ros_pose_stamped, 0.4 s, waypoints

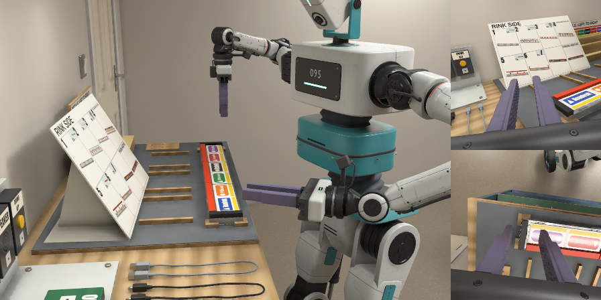R 204 -453 155, 0 0 -100, 37 93 0, 44. L 465 213 130, 70 -72 0, -72 -70 0, 24. Base. Camera 972 1128 531, -42 -86 -28, -90 44 -1
right_pose: {position: {x: 0.2043, y: -0.4527, z: 0.1548}, orientation: {x: 0.189, y: 0.982, z: 0.001, w: 0.001}}
right_gripper: {position: 0.0442}
left_pose: {position: {x: 0.4652, y: 0.2130, z: 0.1296}, orientation: {x: 0.651, y: -0.274, z: 0.652, w: 0.276}}
left_gripper: {position: 0.0239}
base: {forward: 0.0000, left: 0.0000, turn_left: 0.000}

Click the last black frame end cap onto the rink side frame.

finished: true
